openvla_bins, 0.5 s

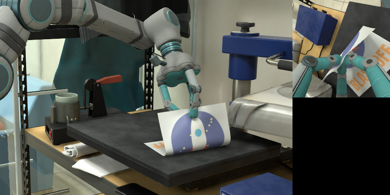R 120 46 1252, 25 90 -36, -36 43 83, 0, tips 0 -10 175, 6 5 174, -7 6 174. Camera 408, 2 -98 -22

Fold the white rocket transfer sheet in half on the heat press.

108 144 171 78 132 104 20 128 128 128 128 128 128 128 128 128
